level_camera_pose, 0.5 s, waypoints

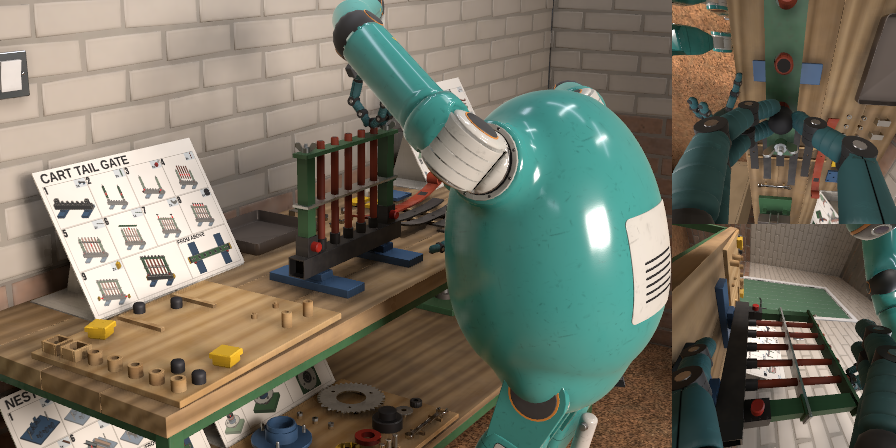R 232 561 1999, -75 -21 -62, 28 -96 -2, 126, tips 0 -75 146, 12 74 147, -12 74 147. L 76 360 2051, 6 100 1, -81 4 58, 11, tips 0 14 144, 12 -12 146, -12 -16 146. Base. Camera 1523, 0 28 96, 100 1 0
R558640750425479438528404498126t500500500i500500500m500500500 L519590763506600501419504558011t500500500i500500500m500500500 B500500500

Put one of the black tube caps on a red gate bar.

L519591763506600501419504558000t500483492i500513494m500518492
